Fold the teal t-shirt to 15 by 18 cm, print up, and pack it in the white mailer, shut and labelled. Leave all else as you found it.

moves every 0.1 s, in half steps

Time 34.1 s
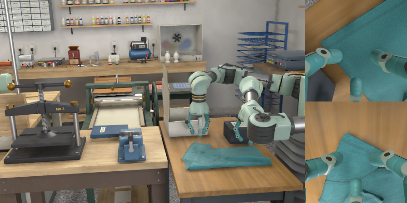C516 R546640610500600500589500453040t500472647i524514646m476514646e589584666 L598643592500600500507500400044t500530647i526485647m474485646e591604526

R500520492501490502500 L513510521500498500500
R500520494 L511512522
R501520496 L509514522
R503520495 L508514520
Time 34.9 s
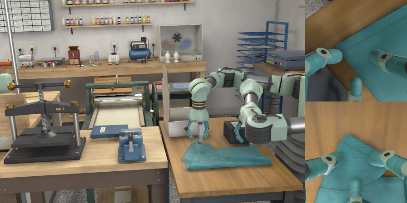C516 R546647609499600500590501457040t500472647i524514646m476514646e588588666 L601648599500600500508500400044t500530647i526485647m474485646e592608533

R501500498
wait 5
L503498497
hold
hold
hold
R504500499 L501500498
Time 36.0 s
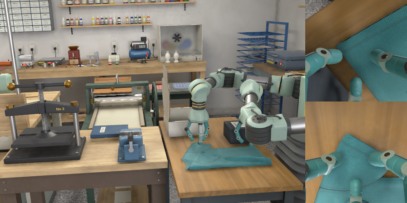C516 R546648609499600500590501457040t500472647i524514646m476514646e588588665 L601648599500600500508500400044t500530647i526485647m474485646e592608533

R504504501 L502504499
R502510501499500498500 L500510500
R502512501 L501514502
R502512501 L501514502
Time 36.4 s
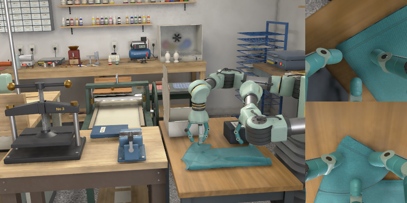C516 R546649609500600500590500457040t500472647i524514646m476514646e588589666 L601649600500600500508500400044t500530647i526485647m474485646e592609533

R502510501500502500500 L502510501
R502506501
hold
L502498499
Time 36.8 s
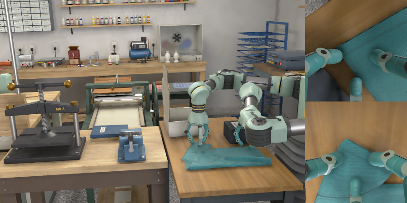C516 R546651609500600500590500457040t500472647i524514646m476514646e588591666 L601651600500600500508500400044t500530647i526485647m474485646e592610533

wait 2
L503500497
R504500499 L503502497
R504504499 L503504497
R504506499 L503504495
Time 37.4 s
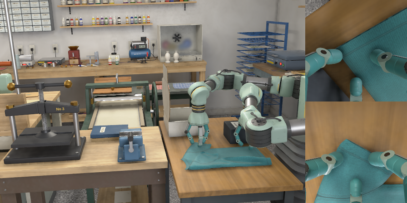C516 R546652609500600500590500457040t500472647i524514646m476514646e588591666 L601652600500600500508500400044t500530647i526485647m474485646e592611533

R501506498 L502504493t500497499i497501499m502501499
R503504495 L502504491t500492497i492505497m508505497
R502504491t500504499i496497499m505497499 L502504491t500485494i482510492m517510493
R503506491t500511496i486492494m514492494 L502504491t500478490i473515485m526515486
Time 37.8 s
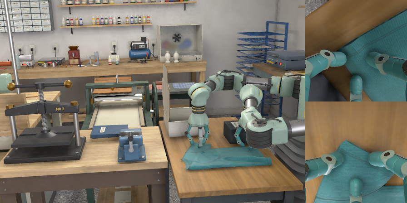C516 R546653609500600500590500457038t500473646i523513646m477513646e588591666 L601653599500600500508500400025t500521644i517490643m482490643e592612532

R502504491t500520491i476486487m524486487 L502504493t500477488i473516481m527516482
R502502491t500525487i471483480m529483480 L502504493t500486494i484509490m516509490
R502498491t500519490i478488485m522487485 L504504493t500495500i493503499m507503498
R503500491t500512495i484492491m516492491 L503504491t500514508i514491510m487491509
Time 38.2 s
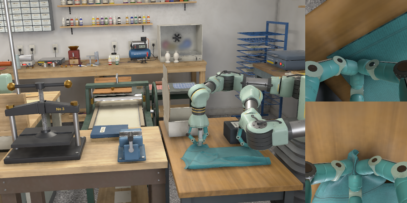C516 R546654608500600500590500457003t500488640i508503639m492503639e587592665 L601654598500600500508500400000t500508640i505498638m494498638e592613531

R503500491t500514493i481491488m518491488 L503504491t500512506i512492508m489492508
R503502491t500515493 L503506491t500513506i511493506
R503502491t500517491i479490486m520490486 L503508491t500509505i507496505m494496505
R503504491t500515492i482491489m518491489 L503506489t500510505i507496505m493496505
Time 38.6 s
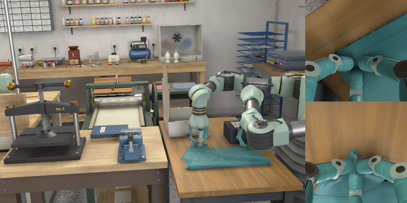C516 R546654607500600500590500457003t500489643i508503640m492504640e587592664 L601654597499600501508501400009t500512643i510493643m489493643e592612530

R503504491t500518490i478488485m522488485 L503506489t500502503i505498503m496498503
R503504491 L502506487t500495500i497503498m504503498
R503504489t500519488i476488482m523487482 L502504487t500487495i487509491m514509491
R503506489t500520487i475487481m524487481 L502504487t500480488i477515481m524515481
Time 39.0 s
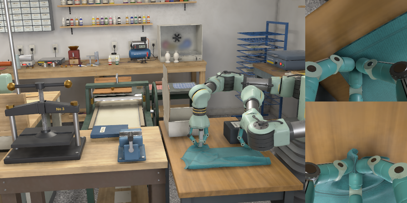C516 R546654605500600500590500456002t500489643i508503642m493503642e587592663 L601654595500600500508500400000t500506642i507496642m493496642e592613529

R503504489 L503502489t500481488i477514481m523514481
R503504489 L503502489
R503504489
L502502493
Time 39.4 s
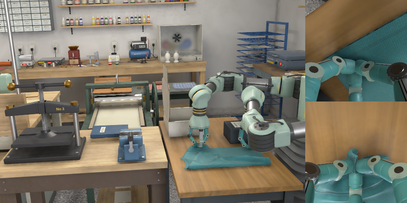C516 R546654604500600500590500456002t500489643i508503642m493503642e586592662 L601654594500600500508500400000t500504642i506496641m495495641e592613527

R505504494 Li478514482
L501504496
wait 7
L501502498
hold
hold
L501496498t500485490i480513484m520513484
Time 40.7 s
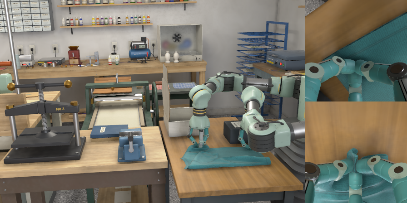C516 R546654603500600500590500456002t500489643i508503642m493503642e586592661 L601654594500600500508500400000t500504642i505495641m495495641e592613527

Lt500496497i491507494m509507494
L501492498t500509503i505499503m495499503
L502488499t500514504i511495505m489495505
L502488499t500523504i517490504m483490504
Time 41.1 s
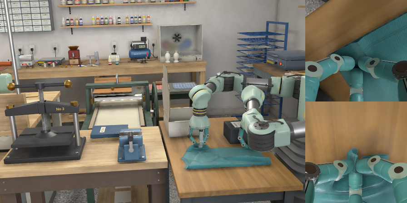C516 R546654603500600500590500456002t500489643i508503642m493503642e586592661 L601653594500600500508500400013t500515645i512493645m488493645e592612527

L502490501t500523503m485491503
L501492504498500501500t500512501
L502492506t500501500
L502492506t500496500
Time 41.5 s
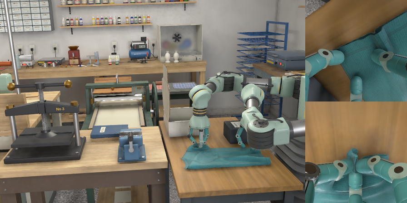C516 R546654603500600500590500456002t500489643i508503642m493503642e586592661 L601652595500600499508499400041t500530647i523487646m476486647e592611528

L502492508
hold
L502494506
L501496504
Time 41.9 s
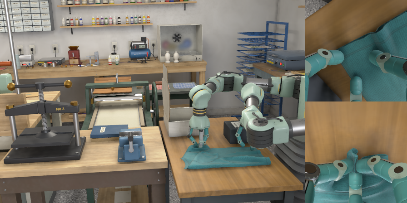C516 R546654603500600500590500456002t500489643i508503642m493503642e586592661 L601651596500600499508499400040t500528647i524486646m476486647e592610530

L501496504
hold
L502500499
hold
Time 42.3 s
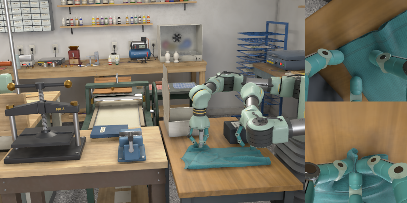C516 R546654603500600500590500456002t500489643i508503642m493503642e586592661 L601651597500600499508499400040t500528647i524486646m476486647e592610530

hold
hold
L503500495502500499500
hold
L502500493
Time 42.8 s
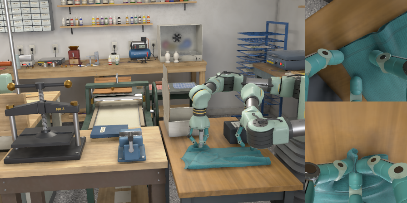C516 R546654603500600500590500456002t500489643i508503642m493503642e586592661 L601651596500600500508500400040t500528647i524486646m476486647e592611530

L502500493
hold
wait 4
L501500498
L501502498
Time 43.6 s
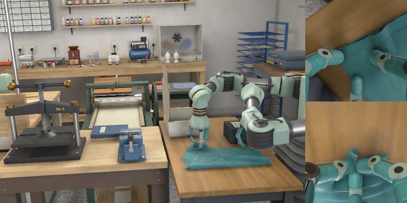C516 R546654603500600500590500456002t500489643i508503642m493503642e586592661 L601652596500600500508500400040t500528647i524486646m476486647e592611529

L501504498
L503504495t500498500m502501500
L503504495t500495499i496502499m506503498
L502504493t500490497i488507496m513507495
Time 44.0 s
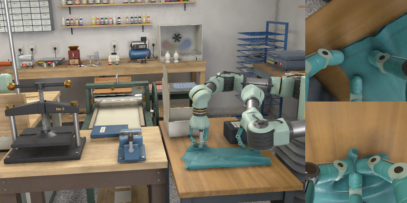C516 R546654603500600500590500456002t500489643i508503642m493503642e586592661 L601652595500600500508500400036t500526647i523487646m478487646e592612529

L502506493t500482492i478513489m522513488
L502504493t500478489i474515484m526515484
L502500493t500483491i480511487m520512487
L502500493t500491497i489506495m510506495
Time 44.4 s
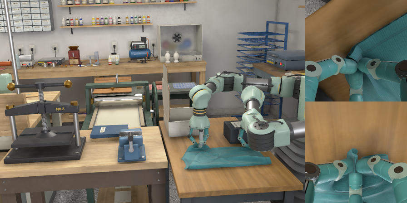C516 R546654603500600500590500456002t500489643i508503642m493503642e586592661 L602653594500600500508500400001t500511641i507497639m494496639e592612528

L502500493i491505496m509506495
L502504493i490505495m510506495
L502504493t500489495i488507493m512507493
Rt500521487 L502504493t500491496i490506495m510506495
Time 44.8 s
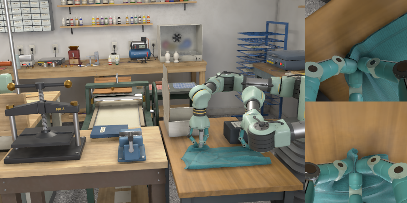C516 R546654603499600500590500456002t500489643i508503642m493503642e586592661 L602654594500600500508500400001t500511643i506496641m495496641e592613527

L502504491t500488494i487508492m513508491
L502504491t500487494i486509491m514509491
L502504491t500481488i479513483m521513482
L503504489t500480488i478514482m522514481
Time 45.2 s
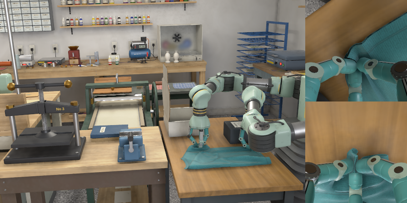C516 R546654603499600500590500456002t500489643i508503642m493503642e586592661 L602653593500600500508500400000t500509643i506495641m495495642e592612526

L503504489t500480487i478514481
L503504489m523515480
hold
L502502493
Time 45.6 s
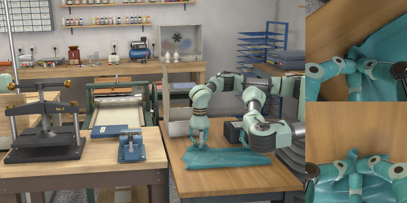C516 R546654603499600500590500456002t500489643i508503642m493503642e586592661 L602653591500600500508500400000t500509643i505495641m495495642e592613525

hold
L503504495
hold
L501504498
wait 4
R503498497 L501500498
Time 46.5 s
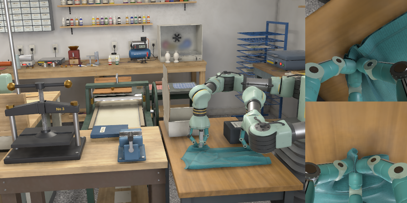C516 R546654603499600500590500456002t500489643i508503642m493503642e586592661 L602653591500600500508500400000t500509643i505495641m495495642e592613524

R503492497 L501498498
R505482494501498498500 L502492499
R504472493 L502488501
R503466491m524487480 L502484501
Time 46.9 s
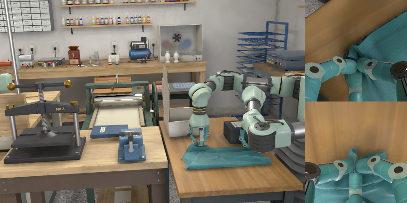C516 R546651602501600500590499457002t500489644i508503642m493503642e586591661 L602652591500600500508500400000t500509643i505496641m495496642e592612525

R503466491 L504484501i478514481
R503470489 L504486499502500499500
R504472484 L501488498504500501500
R502474480 L501490496509500502500
